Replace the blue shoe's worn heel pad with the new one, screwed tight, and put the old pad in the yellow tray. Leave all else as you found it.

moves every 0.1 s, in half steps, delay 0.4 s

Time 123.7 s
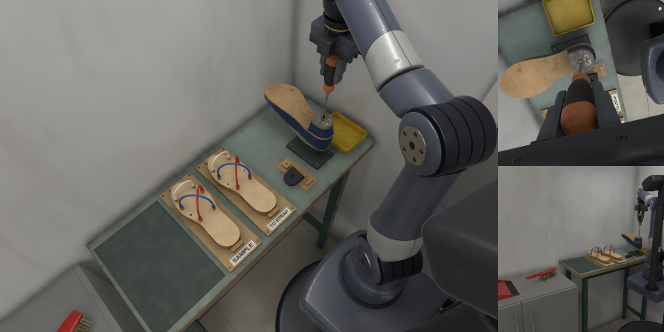C556 R539643403500600500567500425029e561598323

R502506501
hold
hold
R500500500500500500500
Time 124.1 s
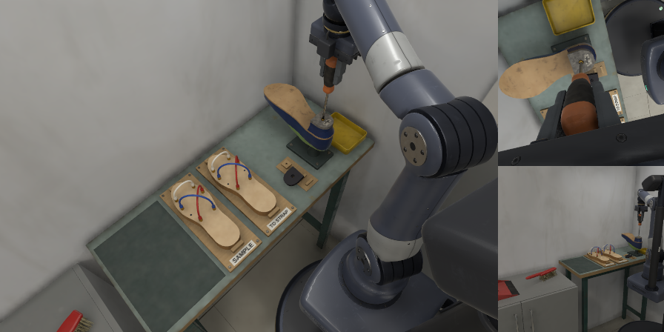C556 R539643403500600501567501425029e561598322

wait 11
R500502500
hold
R500502500500496500500
R500504500500490500500
R500504500500486500500
R500502500500484500500
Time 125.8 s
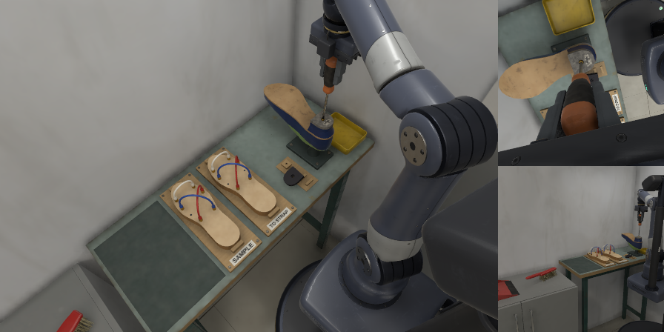C556 R539643403500600501567500425029e561598323

R500502500500484500500
R500502500500484500500
R500504500500484500500
R500502500500484500500
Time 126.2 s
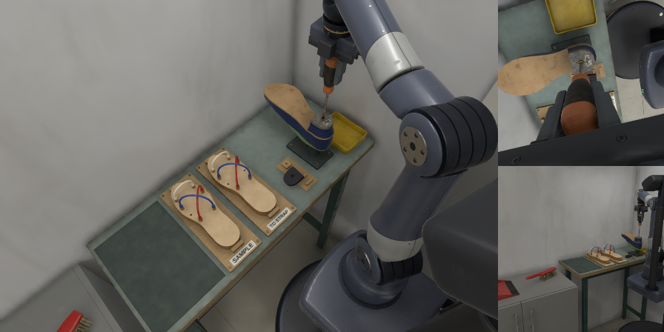C556 R539643403500600501573500432029e561598323

R500502500500484500500
R504504502499484502500
R504502502499484502500
R500502500500484500500
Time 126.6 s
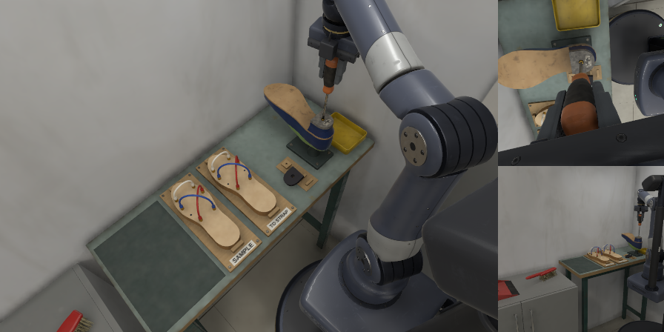C556 R539643403500600501581500441029e561598322

R498504499501482498500
R500504500500484500500
R500502500500484500500
R500502500500484500500
